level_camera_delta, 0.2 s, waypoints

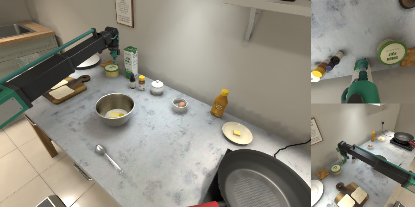R -241 505 1002, 0 100 0, -80 0 60, 40. Camera 650, 4 64 77, 100 -6 0

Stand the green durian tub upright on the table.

R470505544500500500500
